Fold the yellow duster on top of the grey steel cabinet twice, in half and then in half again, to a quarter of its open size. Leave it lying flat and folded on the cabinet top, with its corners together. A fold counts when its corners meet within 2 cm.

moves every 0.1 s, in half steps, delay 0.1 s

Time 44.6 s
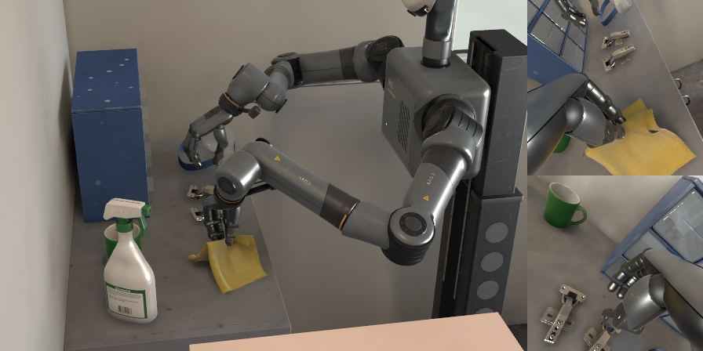C527 R468722701496600500402496483026t517525623i525568624m506568625r486568621e523699789 L482735635504600491542490410000t515462624i524448625m506448626r487452621e569708588

L526442450478502490500
L528456443478500490500
L526476444478500490500
L523492452481500490500
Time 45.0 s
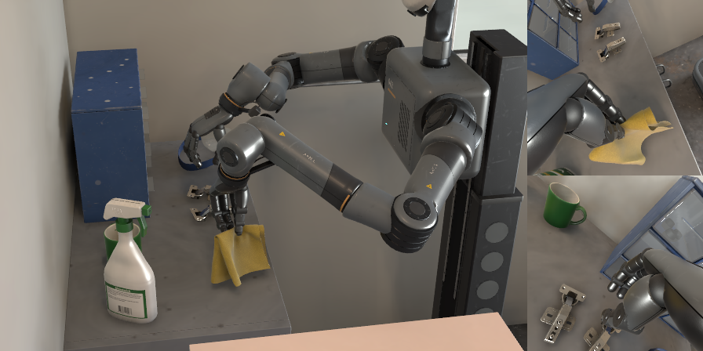C527 R468722701496600499402496483026t517525623i525568624m506568625r486568621e523699789 L488723624511596475541473413000t515462624i524448625m506448626r487452621e569698585

L513500471488500492500
hold
R500500500 L500500500
hold
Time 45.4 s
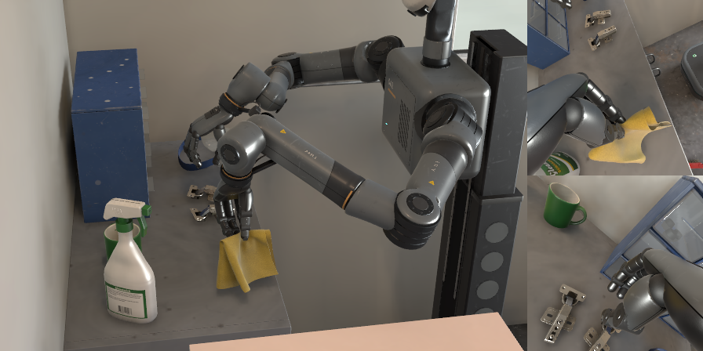C527 R468722701496600500402496483026t517525623i525568624m506568625r486568621e523699789 L490723618515594468539465415000t515462624i524448625m506448626r487452621e569696584

hold
hold
hold
hold
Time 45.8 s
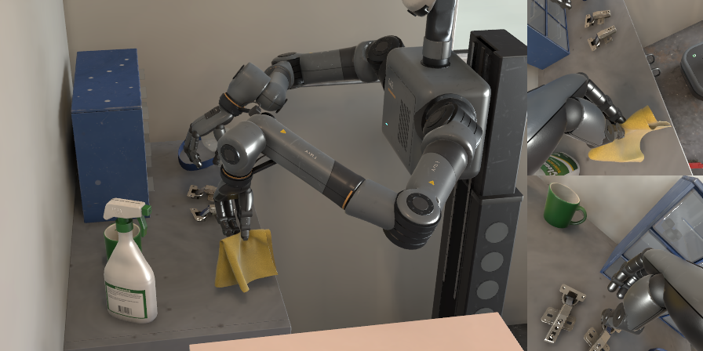C527 R468722701496600500402496483026t517525623i525568624m506568625r486568621e523699789 L490723618515594468539465415000t515462624i524448625m506448626r487452621e569696584

L496514508493500498500
L493530519486500496500
L484536537488500495500
L476536549492500496500
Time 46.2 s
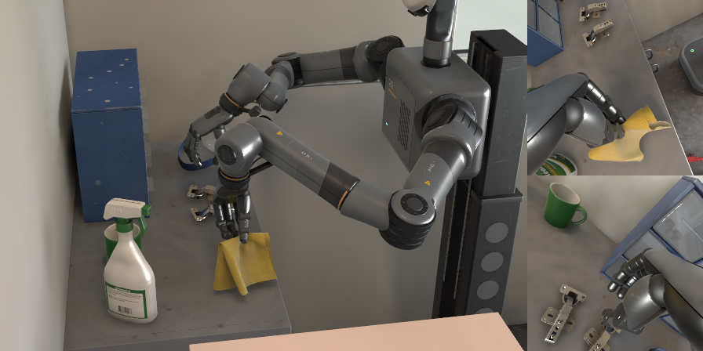C527 R468722701496600500402496483026t517525623i525568624m506568625r486568621e523699789 L489727621517591463539459417000t515462624i524448625m506448626r487452621e567696585

L471536558
L470536564
L471538566
L472540563
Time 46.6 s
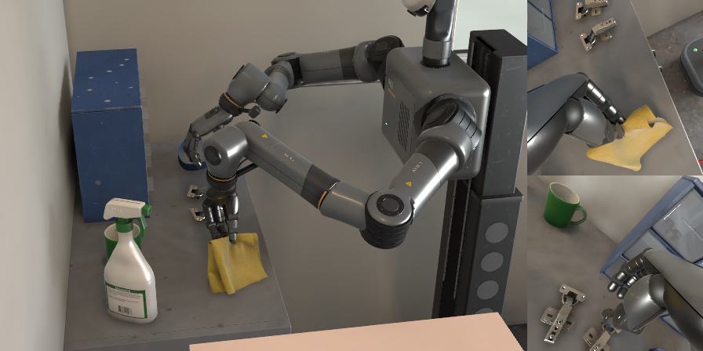C527 R468722701496600500402496483026t517525623i525568624m506568625r486568621e523699789 L483735634518590461538457418000t515462624i524448625m506448626r487452621e559700592

L473544559
L474546556
L479542546500500500500
L482538538
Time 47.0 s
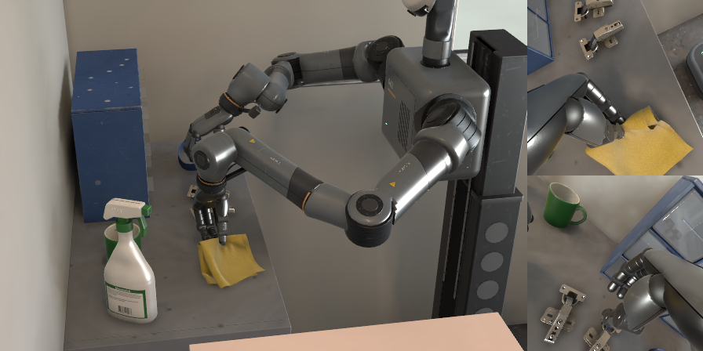C527 R468722701496600500402496483026t517525623i525568624m506568625r486568621e523699789 L477744646518590461538457418000t515462624i524448625m506448626r487452621e552705600

L488528526
L493520516
L496510508
L500504503
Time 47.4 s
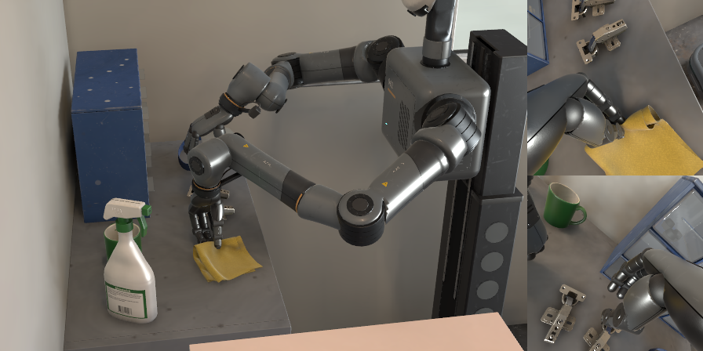C527 R468722701496600500402496483026t517525623i525568624m506568625r486568621e523699789 L475750651518590461538456418000t515462624i524448625m506448626r487452621e549707605

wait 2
L498498501t507462480
L498498504t505473487i499514493m500507495r500495501
L496494508t503495496i500497498m500493498r499486501
L495490512t502511500i501487500m500486499r498483500
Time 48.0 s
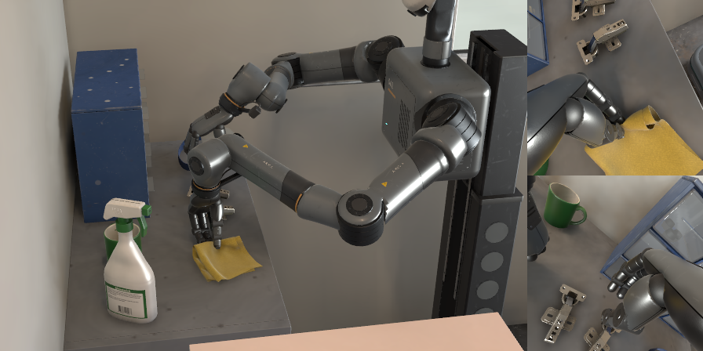C527 R468722701496600500402496483026t517525623i525568624m506568625r486568621e523699789 L475750651518590461538457418000t515461624i524448625m506447626r487451621e549707605

L496478511t502515500i502483500m500486499r499489499
L499466506503500500500t501516501i501486500m500490500r499492499
L503454495514500507500t500507500i500495499m500496500
L507452486522500510500t500501501e526492465
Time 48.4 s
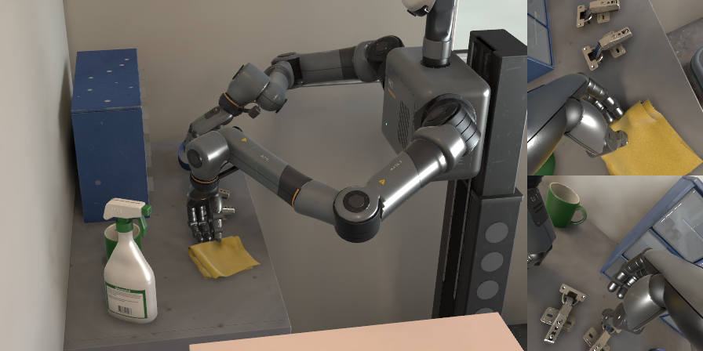C527 R468722701497600499402496483026t517525623i525568624m506568625r486568621e523699789 L474745654518590461538457418025t517474623i525432625m506432624r486435621e547706606

L507468486516500507500i500501500m500501500
Lt500499500
hold
hold
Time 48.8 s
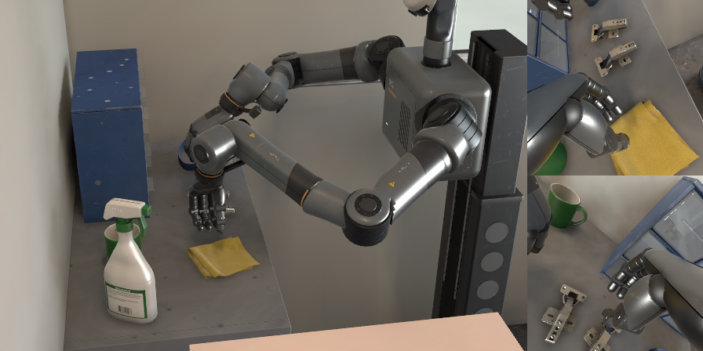C527 R468722700496600500402496483026t517525623i525568624m506568625r486568621e523699789 L475739652513595471540468414027t517475624i526431624m506432624r486432621e551705601

hold
hold
L501500494501492502500t500497500i500504500m500503500r500503500
L498500488501484504500t500492498i500504499m500502499
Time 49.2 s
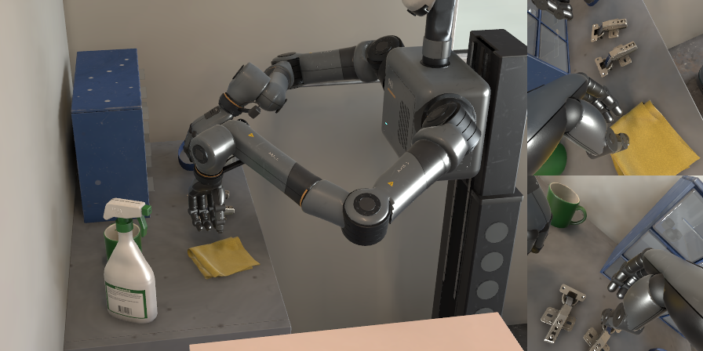C527 R468722701496600499402496483026t517525623i525568624m506568625r486568621e523699789 L475739652514595471540468414026t517475623i525431624m506432624r486432621e551705602

L499500480502478506500t500499500i500501500m500501500r500501500
L499500474504472507500t500496499i500502500m500501500r500501500
L498498470505466509500t501486496i499508498m500504499
L500500469505464509500t500501500i500499500m500499500
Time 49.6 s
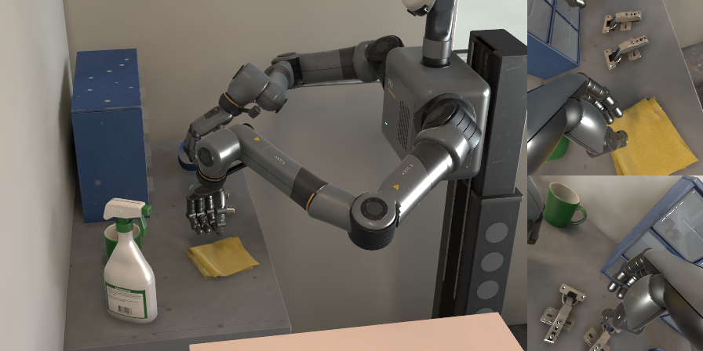C527 R468722701497600499402496483026t517525623i525568624m506568625r486568621e523699789 L474739648514596475554472421020t517470623i525434624m506434624r486434621e555706598

L498502470505464509500t501493498i500504499m500502499
L498502470505466509500t499508503i500496502m500499501
L500502472505466509500i500498501
L500502472502464509500
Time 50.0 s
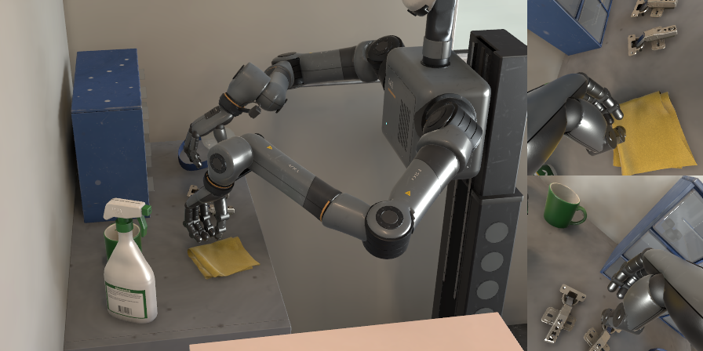C527 R468722701497600499402496483026t517525623i525568624m506568625r486568621e523699789 L474739642513598483575479437011t518464622i525438624m506436623r486435621e561708594

L500506472504464507500
L498506470505466509500
L498506470505466509500
L500508472503466510500
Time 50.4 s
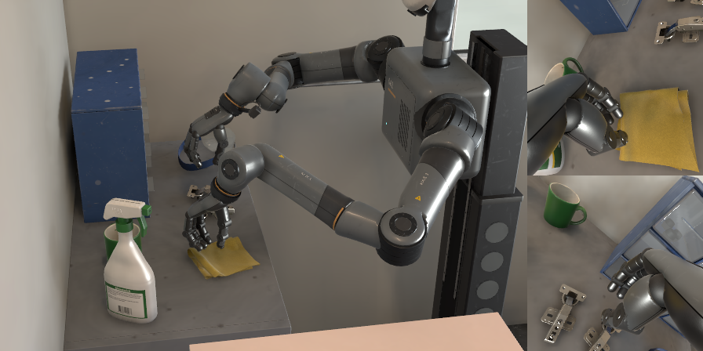C527 R468722701497600499402496483026t517525623i525568624m506568625r486568621e523699789 L473740636510599489590486458019t516470624i525435624m506435624r486435621e567710591

L501510473502464509500
L501510473504464507500
L501512476505466509500
L502516477505466509500
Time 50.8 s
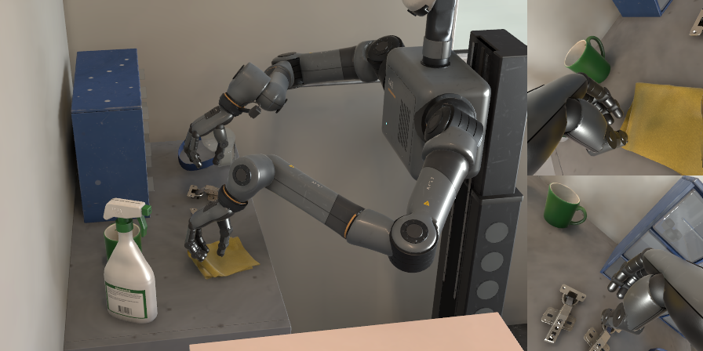C527 R468722701496600499402496483026t517525623i525568624m506568625r486568621e523699789 L473742631506600495598493483019t516471624i525435624m506435624r486435621e573713589

L502520480504466507500
L502520483504468507500
L501518489502476506500
L501512494501484504500
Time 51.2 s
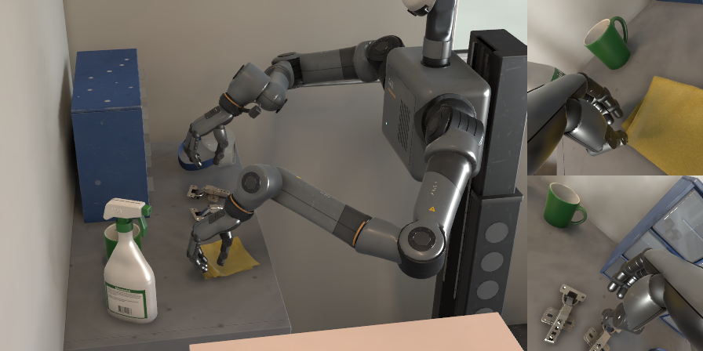C527 R468722701496600499402496483026t517525623i525568624m506568625r486568621e523699789 L473746626501600499600499507019t516471624i525435624m506435624r486435621e577717590

L502506499500492503500
hold
hold
L498510501500506500500t500502500i500498500m500498500r500498500
